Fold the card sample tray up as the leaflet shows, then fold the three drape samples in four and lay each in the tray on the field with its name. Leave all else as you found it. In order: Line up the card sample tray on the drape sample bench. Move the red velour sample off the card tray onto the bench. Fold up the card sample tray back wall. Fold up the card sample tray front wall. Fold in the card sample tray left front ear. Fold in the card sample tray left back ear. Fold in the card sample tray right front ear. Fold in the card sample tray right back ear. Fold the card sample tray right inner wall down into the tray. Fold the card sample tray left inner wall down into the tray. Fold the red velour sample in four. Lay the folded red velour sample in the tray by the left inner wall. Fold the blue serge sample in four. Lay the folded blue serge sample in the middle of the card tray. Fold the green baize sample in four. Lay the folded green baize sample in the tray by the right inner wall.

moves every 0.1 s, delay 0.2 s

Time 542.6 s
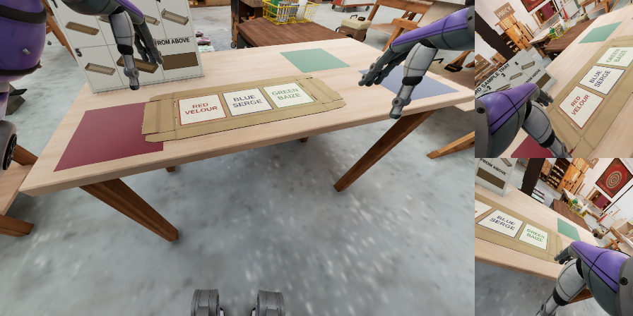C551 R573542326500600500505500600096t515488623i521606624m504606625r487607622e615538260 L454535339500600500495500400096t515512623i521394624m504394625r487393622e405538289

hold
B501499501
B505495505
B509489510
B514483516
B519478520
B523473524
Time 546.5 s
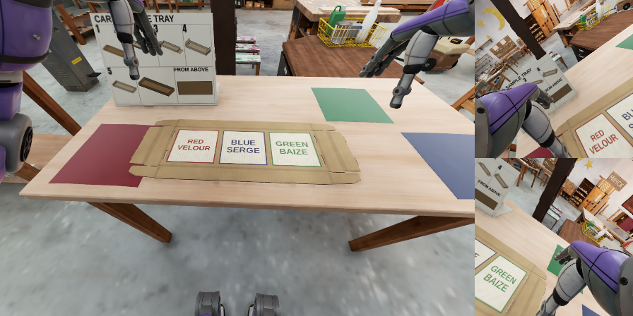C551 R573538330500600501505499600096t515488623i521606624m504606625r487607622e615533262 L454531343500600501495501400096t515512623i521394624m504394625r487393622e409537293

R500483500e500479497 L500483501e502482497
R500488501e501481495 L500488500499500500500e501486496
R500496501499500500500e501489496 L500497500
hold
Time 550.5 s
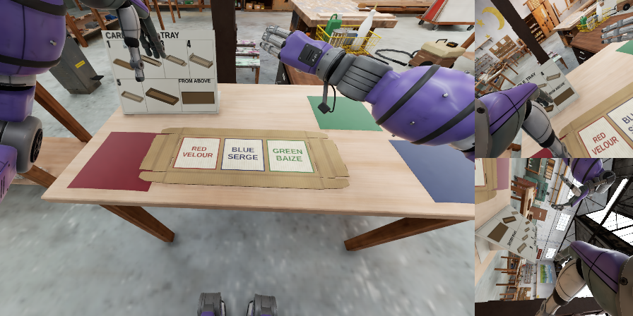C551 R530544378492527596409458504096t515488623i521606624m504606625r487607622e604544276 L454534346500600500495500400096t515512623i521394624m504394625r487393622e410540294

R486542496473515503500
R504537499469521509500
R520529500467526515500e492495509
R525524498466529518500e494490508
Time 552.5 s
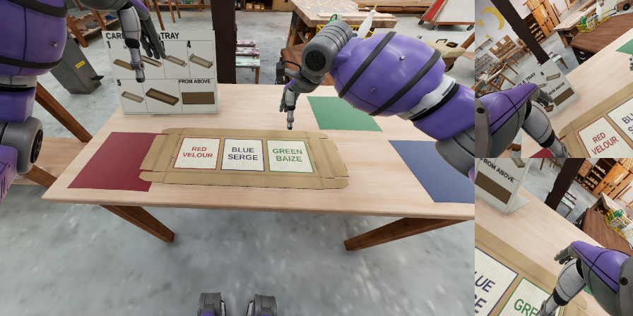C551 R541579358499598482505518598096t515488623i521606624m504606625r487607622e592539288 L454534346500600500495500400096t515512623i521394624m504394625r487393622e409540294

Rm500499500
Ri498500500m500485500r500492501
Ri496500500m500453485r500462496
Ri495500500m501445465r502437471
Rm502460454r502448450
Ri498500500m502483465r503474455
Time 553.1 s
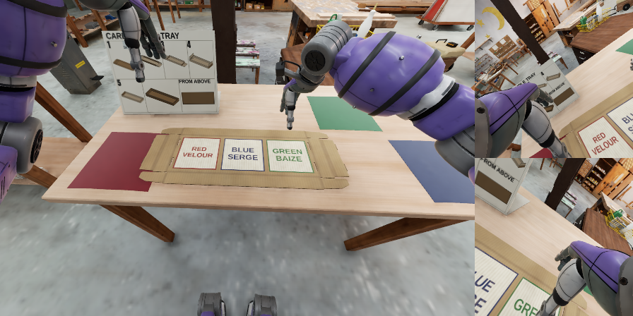C551 R541579358499598482505518598085t515488623i518606624m504571618r487579621e592539288 L454534346500600500495500400096t515512623i521394624m504394625r487393622e409540294

Rr501496474
hold
Rr500501496
R500501500t500505501i500495501 L503505500500504500500
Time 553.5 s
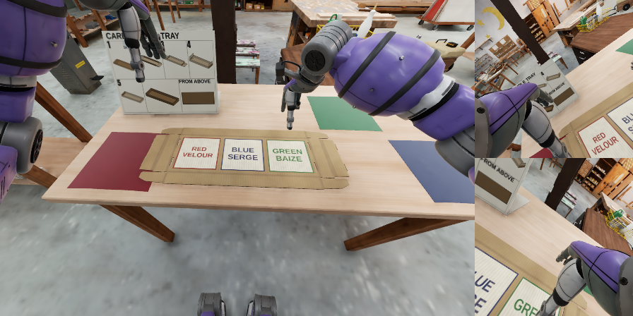C551 R541579358499598482505518598071t515488623i515605624m506543575r490540568e592539288 L454534346500600500495500400096t515512623i521394624m504394625r487393622e409540294

R500502502t500511502i500489502r500500499 L507513500500510500500e492504494
R499504503t500512501i500488501 L510520500500514500500e487504490
R498504503t500511499i500487495 L511522499500515500500e486503489
R499505503t500510494i500489490 L512523499500516500500e489506490
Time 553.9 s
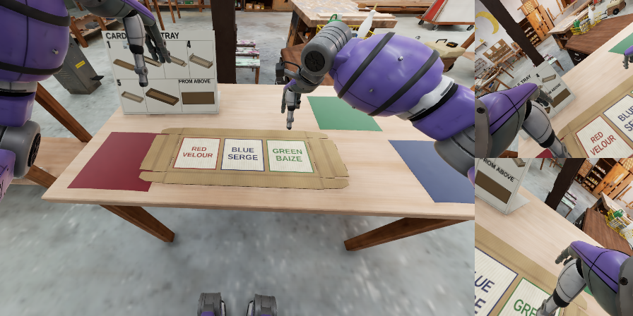C551 R541580359499598482505518598056t515498625i515595626m506543575r490540566e592539288 L457539346500600500483500401096t515512623i521394624m504394625r487393622e407541292

R499505503t500511487i501488483 L512524499500516500500e493510491
R499505504t501511484i500495491 L512525498500516500500
R499505504t500504491i500497493 L512524498500516499500
R499505503t499501497i499500500 L511523498500516499500
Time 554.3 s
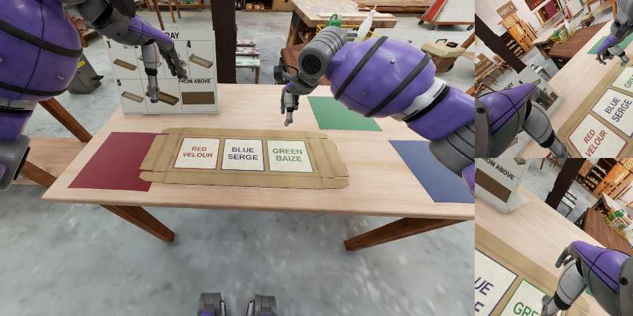C551 R540582360499598482505518598033t516513613i516579610m506543575r490540566e590540289 L462549346499600500461500408096t515512623i521394624m504394625r487393622e404545288

R499504503t499503500i500496499m500500499r500500499 L511522499500516500500
R499504503t500501498i500499499m500501500r500500499 L511523499500515500500
R499505503t500502500i500498499 L512523500500515500500
R498505503t500506499i501494497m500500497r500501498 L512522500500516500500e506516499
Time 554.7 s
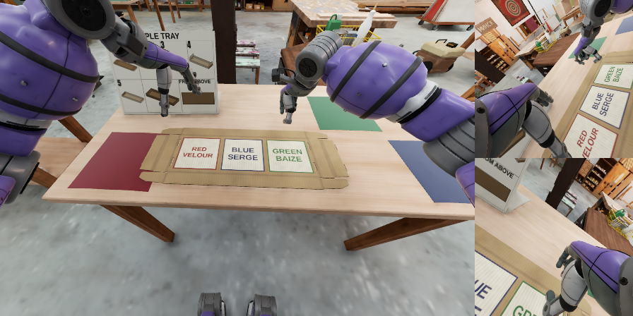C551 R540584361499598482505518598029t515516609i516577609m506543574r490540566e589541289 L467559345500600500441500419096t515512623i521394624m504394625r487393622e404551287

R498505503t500501500i500500499m500500499r500500501 L512523499500516500500
R499505504t501499498m500500501 L512524499500516500500
R499504504 L511523499500516500500
R499505504m500500501 L511523499500515500500
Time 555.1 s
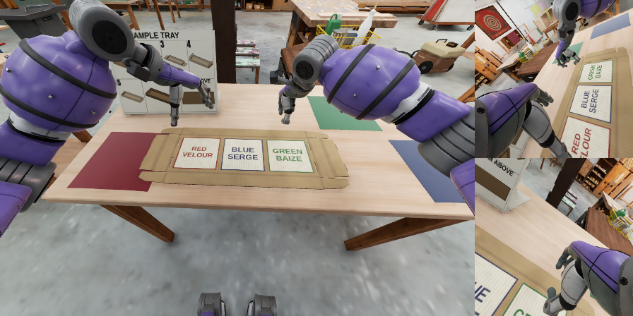C551 R540586363499598482505518598027t516518608i516576607m506544573r490540566e588541290 L472568344499600500424500435096t515512623i521394624m504394625r487393622e406556286

R498505503i500501500 L511522499500516500500
R498505503 L511522499500516500500
R498504503 L511522499500516500500
R499504504 L511522499500516499500
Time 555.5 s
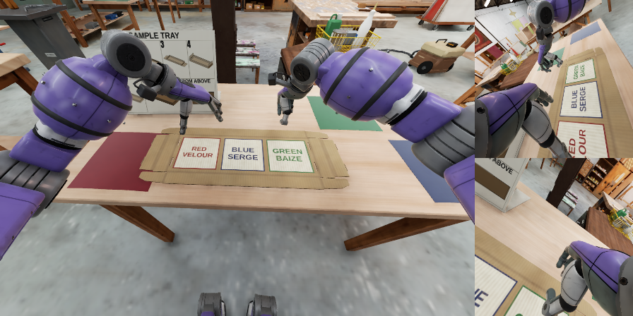C551 R539587364499598482505518598029t516516607i516577607m506544574r490540566e587542290 L475576344499600500413499451096t515512623i521394624m504394625r487393622e408559286

R499505503 L510522500500515500500
R499505503 L510523500500515500500
R498504504 L511523500500516500500
R498504504 L511523500500516500500
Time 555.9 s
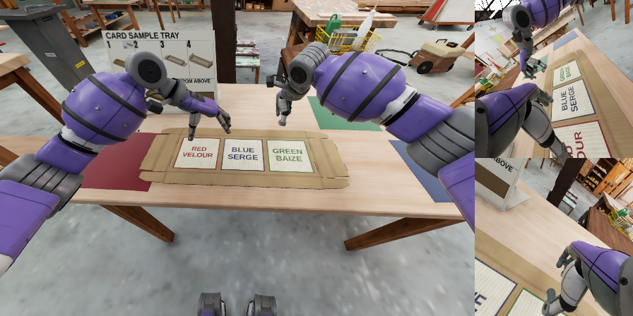C551 R538590365499598482505518598029t516516607i516577607m506544574r490540566e586543291 L480585344499600500404500472096t515512623i521394624m504394625r487393622e412563287

R499505503 L511524500500516500500
R500504502 L509518500500512500500
L505509499
hold
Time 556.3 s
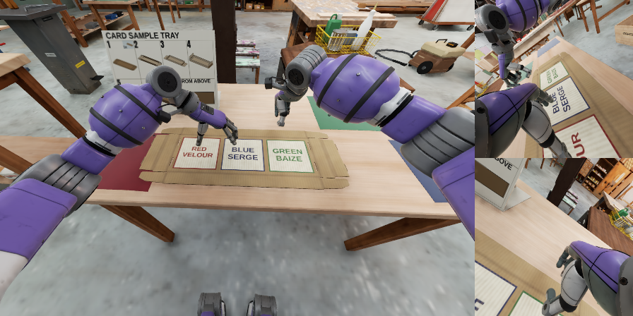C551 R538591367499598482505518598029t516516607i516577607m506544574r490540566e584544292 L485596344500600500400500496096t515512623i521394624m504394625r487393622e419566289

R500500500
L500500500
L500503500
L500507499
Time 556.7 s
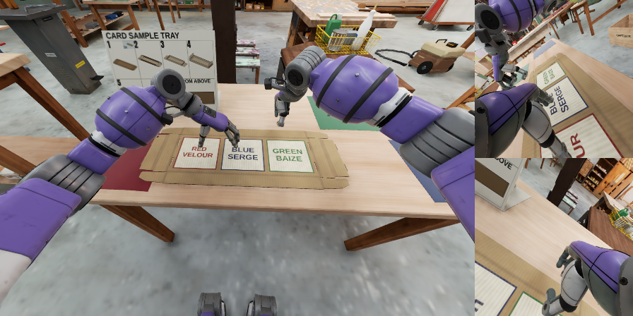C551 R538592367499598482505518598029t516516607i516577607m506544574r490540566e584544292 L485596344500600500400500497096t515512623i521394624m504394625r487393622e419566289

L500510499
L500512498
L500509499
L500505499
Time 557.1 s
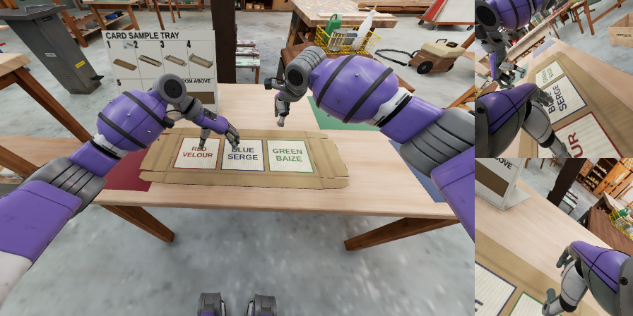C551 R538592367499598482505518598029t516516607i516577607m506544574r490540566e584544292 L485600343500600500400500497096t515512623i521394624m504394625r487393622e419567288

hold
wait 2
L501501500
L501503500
hold
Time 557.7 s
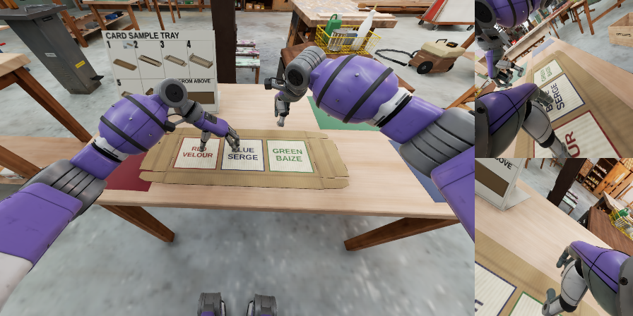C551 R538592367499598482505518598029t516516607i516577607m506544574r490540566e584544292 L485601343500600500400500497096t515512623i521394624m504394625r487393622e419568288

hold
hold
L500502500
L500503501
hold
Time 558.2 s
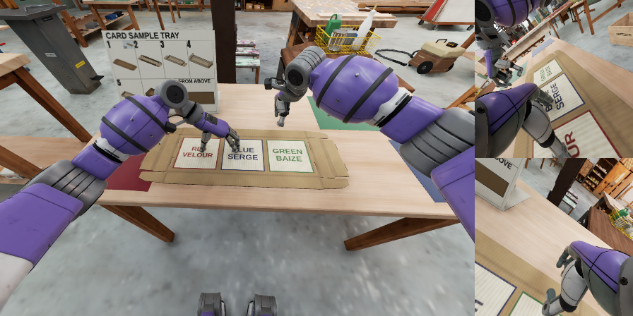C551 R538592367499598482505518598029t516516607i516577607m506544574r490540566e584544292 L485602343500600500400500497096t515512623i521394624m504394625r487393622e419568287

hold
hold
L500501500
L500503500
hold
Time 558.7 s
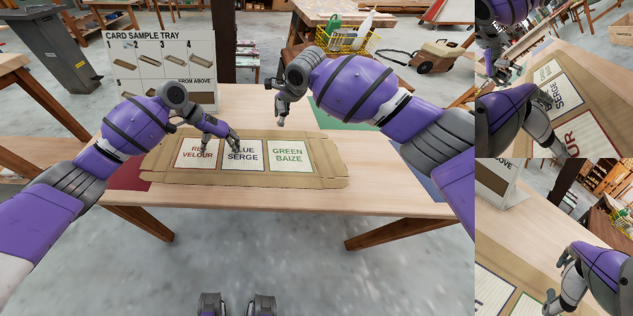C551 R538592367499598482505518598029t516516607i516577607m506544574r490540566e584544292 L485602343500600500400500497096t515512623i521394624m504394625r487393622e419568287

hold
hold
L500502499
L500503499
hold
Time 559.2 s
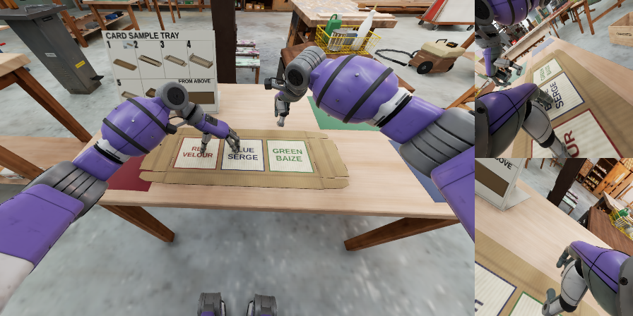C551 R538592367499598482505518598029t516516607i516577607m506544574r490540566e584544292 L485603343500600500400500497096t515512623i521394624m504394625r487393622e419569287

L500503500
hold
L500503500
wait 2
L500504500
L500505500
L500506500
Lm501500501
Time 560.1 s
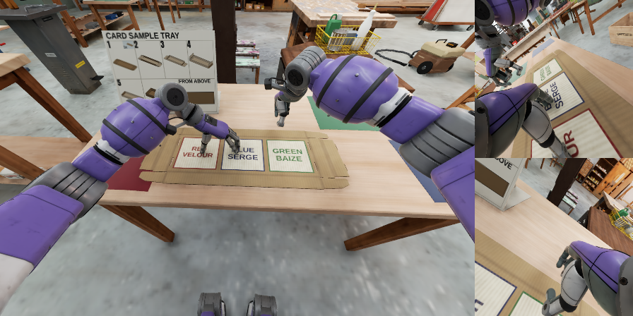C551 R538592367499598482505518598029t516516607i516577607m506544574r490540566e584544292 L485603343501600501400501497096t515512623i521394624m504394625r487393622e419569287

hold
L500505499
Lm500499502
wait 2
L500507499
L500509499
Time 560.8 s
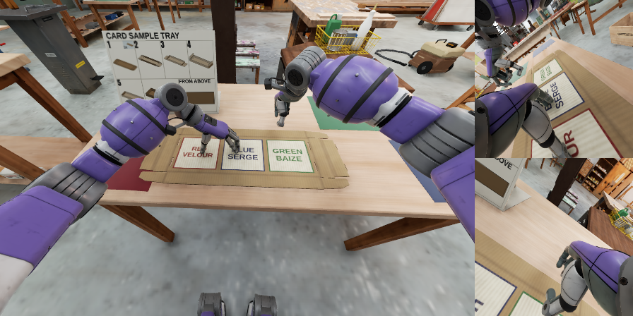C551 R538591367499598482505518598029t516516607i516577607m506544574r490540566e584544292 L485603343502600501400502497096t515512623i521394624m504394626r487393622e419569287

hold
Lm500499500
hold
hold
R497511502502500500500
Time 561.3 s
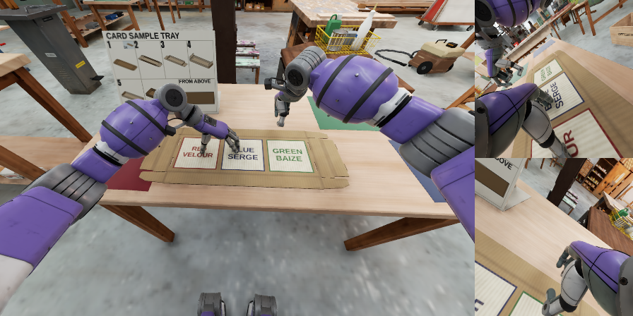C551 R538591367499598482505518598029t516516607i516577607m506544574r490540566e584544292 L485603343503600501400503497096t515512623i521394624m504394625r487393622e419570287

R494522504503500500500
R494527503e496510499
R496522503502500500500
R498518501
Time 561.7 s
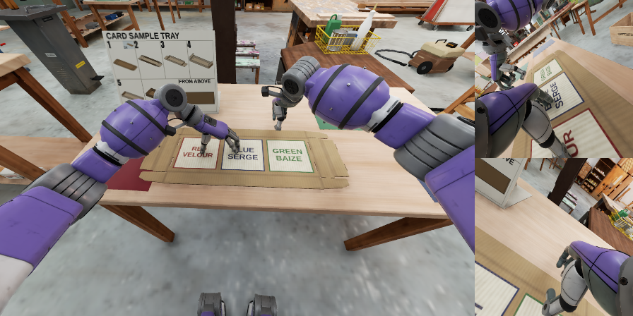C551 R536597368499599485505515599029t516516607i516578607m506544574r490540566e583546292 L485603343502600501400502497096t515512623i521394624m504393625r487393622e419570287

R499515500
R500508501
hold
hold
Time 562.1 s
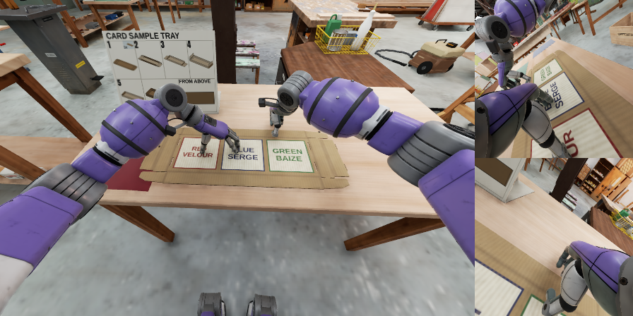C551 R536604368499599486505514599029t516516607i516578607m506544574r490540566e582550291 L485603343502600501400502497096t515512623i521394624m504393625r487393622e419570287

hold
R501502500
R501505501
R500506501
R500505501 Lm501500501
R500505501
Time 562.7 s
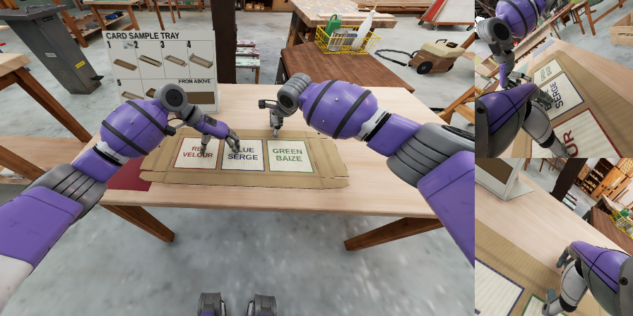C551 R536605368499599486505514599029t516516607i516578607m506544574r490540566e582550291 L485603343502600501400502497096t515512623i521394624m504393625r487393622e419570287

R500505501
Lt500499500
Lm500500501
hold
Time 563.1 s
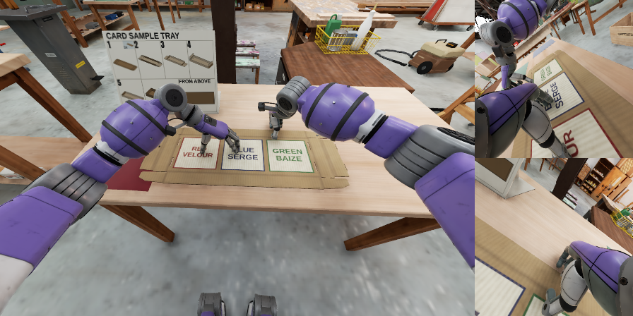C551 R536607368499599486505514599029t516516607i516577607m506544574r490540566e581551291 L485603343502600501400502497096t515512623i521394624m504393625r487393622e419570287

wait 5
Lt501498500
hold
Lt501497501
Lt500497501
Lt500496501
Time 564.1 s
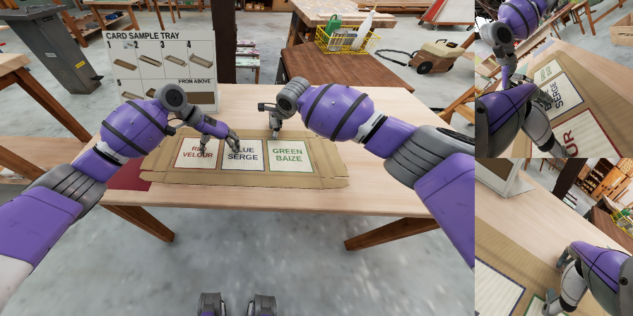C551 R536607368499599486505514599029t516516607i516577607m506544574r490540566e581551291 L485603343503600501400503497096t516512623i521394624m504393625r487393622e419570287

Lt500495501
hold
Lt500497500
Lt500498500
hold
Lt500497501m500501502
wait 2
Lm500501501
hold
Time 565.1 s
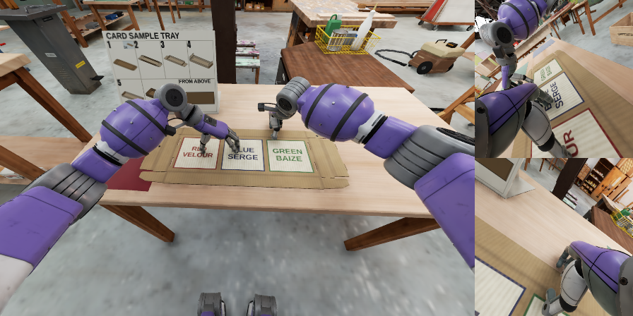C551 R536607368499599486505514599029t516516607i516577607m506544574r490540566e581551291 L485603343502600501400502497096t515509623i521394624m504393626r487393622e419569287

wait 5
R501502500 Lt501498500m500501500
R501503500
R500504500 Lt501498501
R500503500
Lm501502501
hold
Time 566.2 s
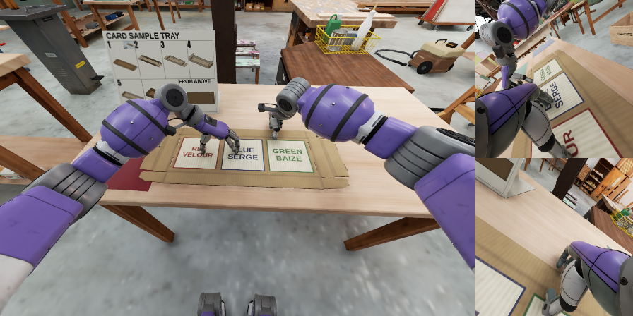C551 R536607368499599487505513599029t516516607i516577607m506544574r490540566e582551291 L485603343502600501400502497096t515510623i521394624m504393625r487393622e419569287

Ri500500501 Lt501498500m501501502
Lt501499500
Ri500500502
R500503499
R500503497i500501502
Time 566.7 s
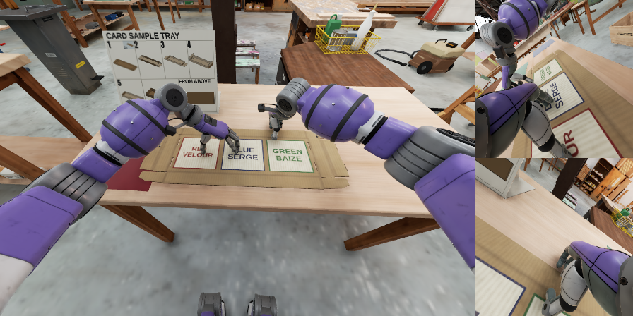C551 R536607368499599487505513599029t516516607i516577607m506544574r490540566e582551291 L485603343502600501400502497096t516509623i521394624m504394625r487393622e419569287

R500503496
R500503495 Lt500499500
R500503495
R500503495i499500500
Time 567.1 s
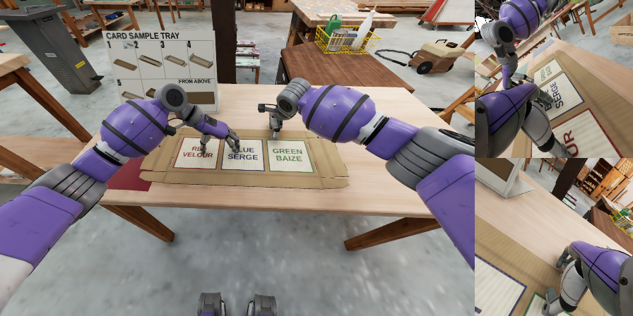C551 R536607367499599487505513599030t516516607i516578608m506544574r490540566e583551290 L485603343502600501400502497096t516509623i521394624m504394625r487393622e419569287

R499503495 Lt500498500
R499503495 Lt500499500
R500503494i500498500 Lm500502501
R500503494i500496500
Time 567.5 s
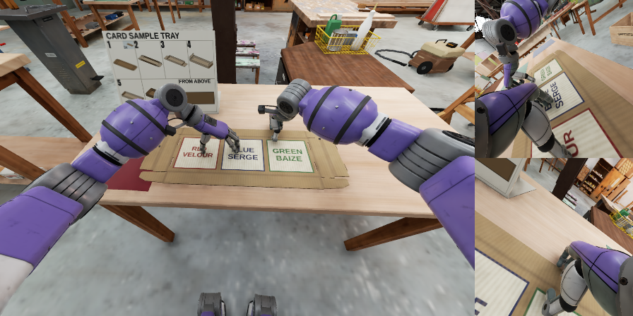C551 R535607366499599487505513599031t516516607i516580608m506544574r490540566e584552290 L485603343502600501400502497096t516509623i521394624m504393625r487393622e419569287

R500504494
Ri501494500
Ri501493500
Ri501492499
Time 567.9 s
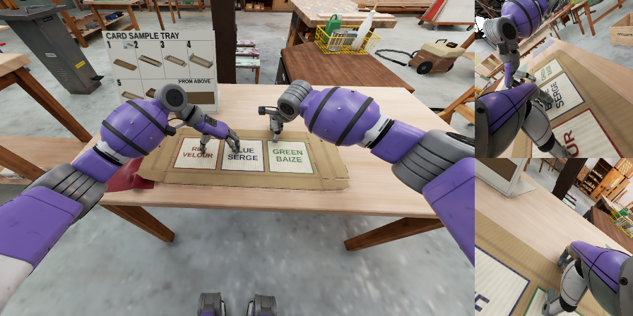C551 R535607364499599487506513599031t516516607i515582608m506544574r490540566e585552289 L485603343502600501400502497096t516510623i521394624m505394625r487393622e419569287

Ri501491499 Lm498502501
Ri501490499
Ri501490499
Ri501490499 Lt499498500
Ri501490499
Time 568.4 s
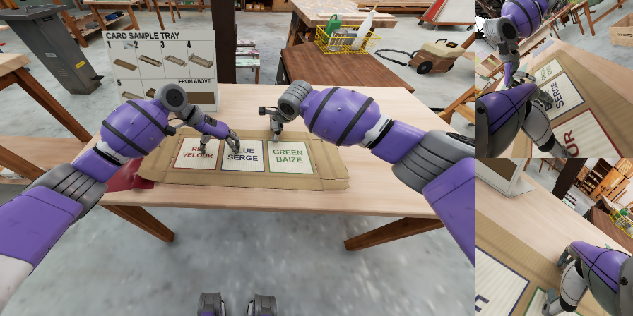C551 R536607364499599487506513599031t516516607i515581608m506544574r490540566e585552289 L485603343502600501400502497096t516510623i521394624m505394625r487393622e419569287

Ri501490498 Lm497501502
Ri501489498
Ri501491498
Lm496502501
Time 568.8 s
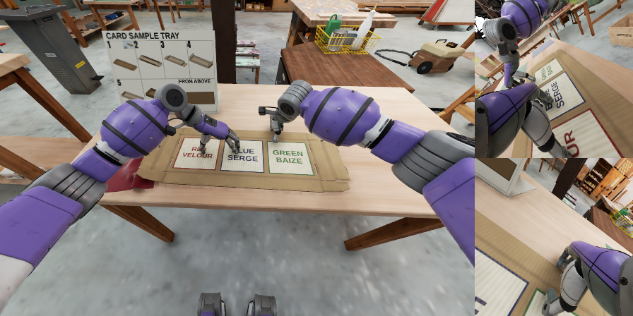C551 R536607364499599487506513599030t516516607i516578608m506544574r490540566e585552289 L485603343502600501400502498096t516509622i521394624m505393625r487393622e419569287

hold
hold
Ri501491498
Lm496501501
hold
Lm495501501
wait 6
Ri501490497
hold
Lm497502502
hold
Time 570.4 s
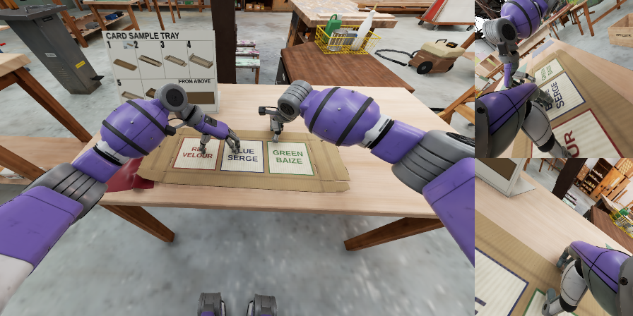C551 R536607364499599487506513599029t516516607i516577607m506544574r490540566e585552289 L485603343502600501400502498096t516509622i521394624m503393625r487393622e419569287

Ri501491498
Lm497502501
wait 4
Lm498502501
hold
hold
hold
Ri501492499
Lt499498501
hold
hold
Lm498503501
hold
hold
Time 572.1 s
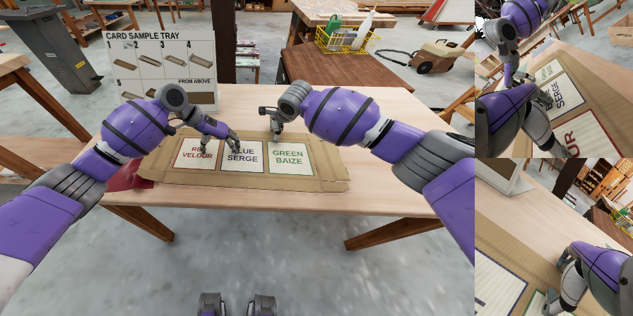C551 R536607364499599487506513599029t516516607i516577607m506544574r490540566e585552289 L486603343502600501400502498096t515509623i521394624m504394625r487393622e419569287

Ri501493498 L499508501
hold
Lt498498500
Lm497502502
hold
hold
Lt499499500
hold
hold
Ri501493499
hold
hold
hold
Ri501494499
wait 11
Lt500499501m497502501
hold
hold
hold
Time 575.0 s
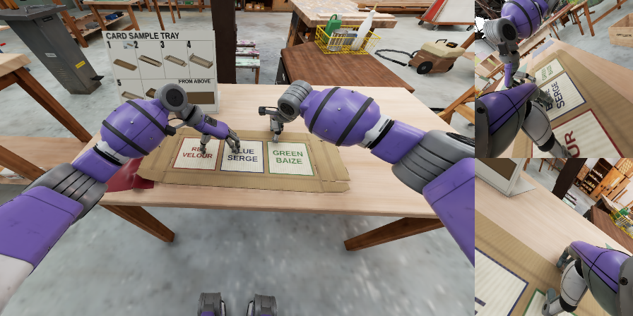C551 R536607364499599487506513599029t516516607i516577607m506544574r490540566e585552289 L486603343502600501400502498096t515509623i521394624m504394625r487393622e419569287

hold
Lt500499500
hold
R498502498
R498501498i501495499
R498499498
R498498498
R498498499i501494498
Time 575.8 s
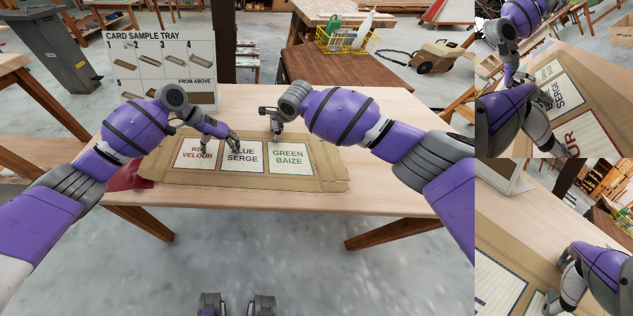C551 R536607364499599487506513599029t516516607i516578608m506544574r490540566e585552289 L486603343502600501400502498096t516509623i521394624m504394625r487393622e419569287

R498497499
R498497499
R498496498i501493498
R499497499i500501501 Lm498502501
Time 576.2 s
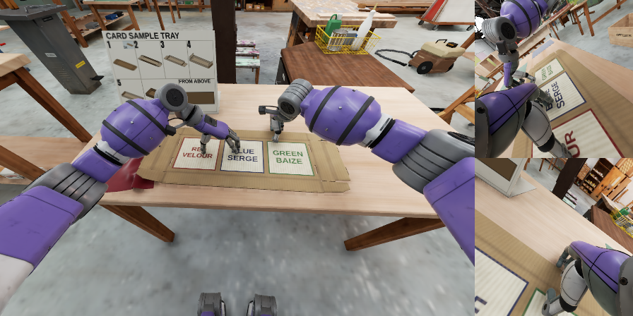C551 R535606364499599486506514599029t516516607i516576607m506544574r490540566e585551289 L486603343502600501400502498096t516509623i521394624m504393625r487393622e419569287

R500497500i499504501
Ri499505501
hold
R500500501
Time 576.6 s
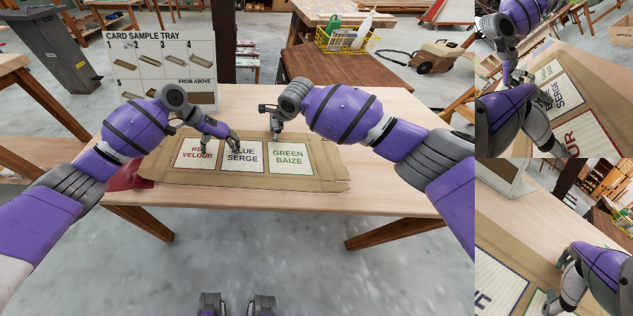C551 R535604363499599486505514599028t516516607i516575607m506544574r490540566e585551289 L486603343502600501400502498096t515508623i521394624m503393625r487393622e419569287

hold
Lm499503501
hold
hold
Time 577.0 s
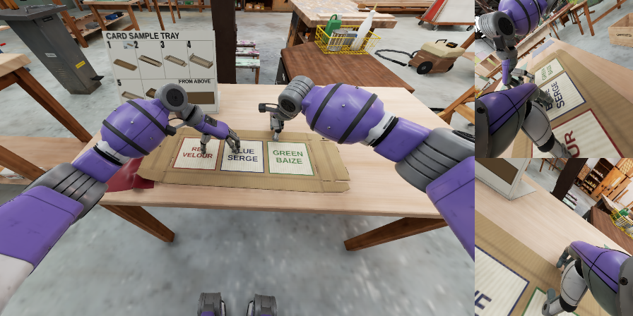C551 R535604363499599486505514599029t516516607i516577607m506544574r490540566e585551289 L486603343502600501400502498096t515508623i521394624m504393625r487393622e419569287

hold
hold
R500502501
hold
hold
hold
hold
hold
hold
hold
Lm499504502
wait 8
Lt501499500
hold
hold
hold
hold
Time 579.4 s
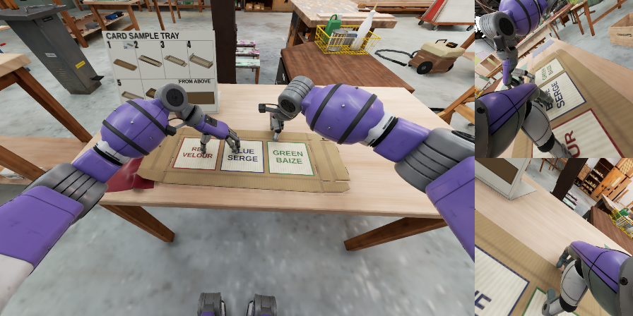C551 R535604363499599486505514599029t516516607i516577607m506544574r490540566e585551289 L486603343502600501400502498096t516509623i521394624m504393625r487393622e419569287

hold
hold
Lm499505502
Lt500498501
hold
hold
hold
Lt500499500m498504501
hold
hold
Lt500499500
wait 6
Lm499505501
hold
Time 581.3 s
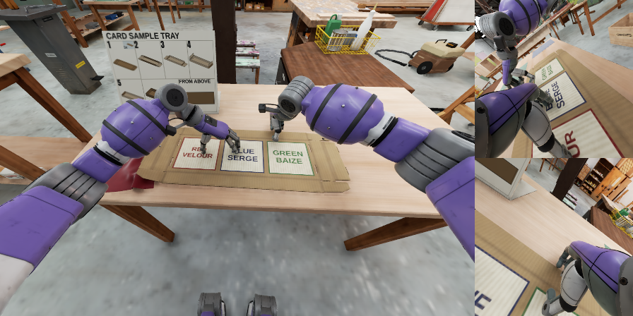C551 R535604363499599486505514599029t516516607i516577607m506544574r490540566e585551289 L486603343502600501400502498096t516509623i521394624m504394625r487393622e419569287

hold
hold
hold
Lm499504502
hold
hold
hold
hold
hold
hold
hold
Lm499505502
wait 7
R504488501502500500500 L500503501
R508477499504500500500e513487497 L501497501
R512473495504500500500 L502492501t500499500
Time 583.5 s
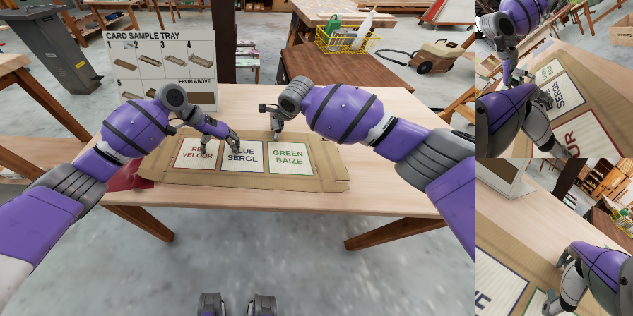C551 R536603363499599487505513599029t516516607i516577607m506544574r490540566e586550289 L486603343502600501400502498096t516509623i521394624m504394626r487393622e419569287

R512479488504500500500 L504488500t500502500m499503501
R513486480503500500500 L513491498500499501500t500503500m500497499
R513492473503500500500 L522495497500498501500m501496498
R513495470503500500500 L527498497500498500500t500502500
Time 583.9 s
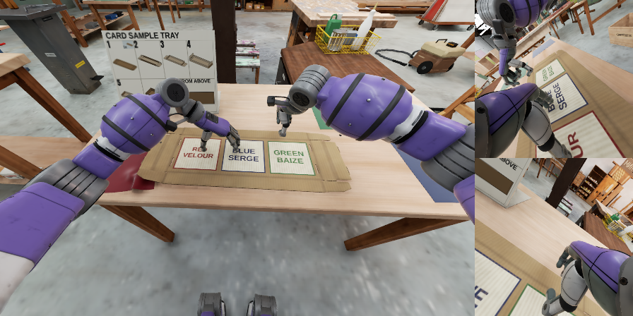C551 R540594360499600493505507600029t516516607i516577607m506544574r490540566e592546286 L487600343500600500400500497096t515509623i521394624m503398627r487393622e420568288

R514496469503500499500 L527499498500498500500m501498499
R513496469502500500500 L527500497500498500500
R513496469502500500500 L528500497500498500500
R513497468503500500500 L530500496500498500500
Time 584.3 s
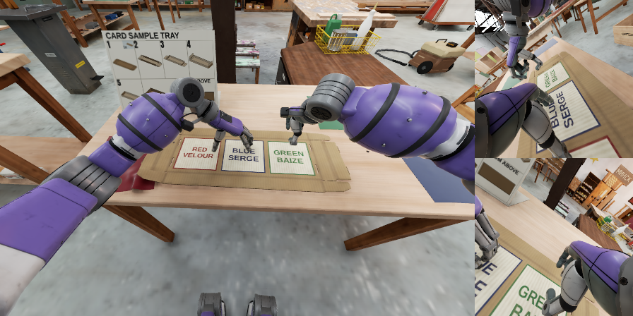C551 R545592347500600498506502600029t516516607i516577607m506544574r490540566e602546277 L498599342500600500400500494096t515512623i521394624m504394625r487393622e425569290

R512497469503500500500e520493476 L527501497500498500500
R512498468502500500500 L520503498
R512496469502500500500 L511506498500499500500
R512496468503500500500 L504508499
